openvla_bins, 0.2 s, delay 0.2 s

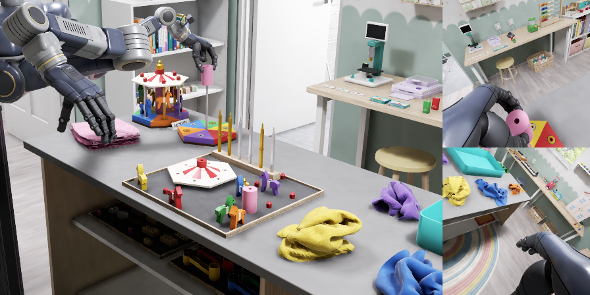R -272 -34 1298, -1 94 35, 93 14 -34, 96, tips 15 -12 123, 21 106 124, 4 106 125, -13 107 122, -28 104 102. L -51 -288 2331, 23 97 5, -78 22 -59, 32, tips 15 -23 124, 24 -69 125, 7 -71 125, -10 -43 56, -22 -42 51. Base. Camera 816, 2 -94 -35

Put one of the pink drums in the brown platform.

128 128 128 128 128 128 255 128 128 128 128 128 128 128 128 128 128 128 128 128 128 128 127 157 139 128 128 128 47 128 128 128 128 128 128 128 128 128 128 128 128 128 128 128 128 128 128
